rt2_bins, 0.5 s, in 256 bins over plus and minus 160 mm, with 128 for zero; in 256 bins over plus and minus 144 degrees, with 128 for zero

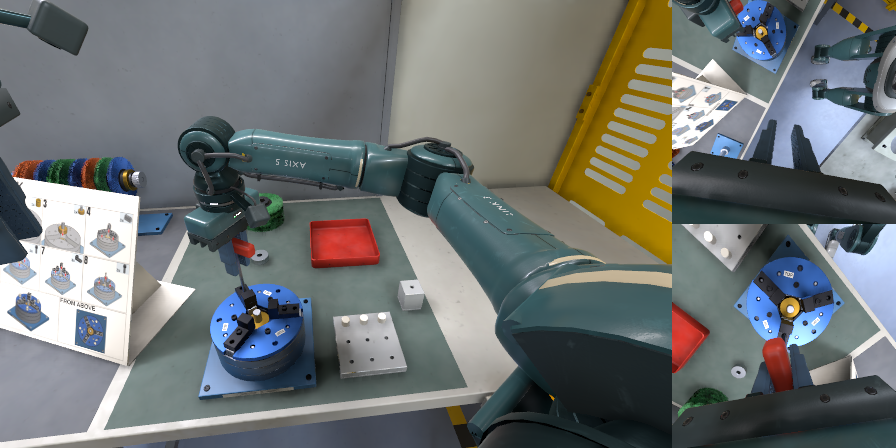R 514 -157 168, 1 0 -100, -44 90 0, 17. L 398 31 380, 0 0 -100, -96 27 0, 22. Base. Head -37 34. Camera 100 -53 519, 66 -50 -57, -60 -80 0

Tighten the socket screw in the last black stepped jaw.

0 128 129 128 128 128 82 255 128 128 128 128 128 128 204 128 128 128 128 128
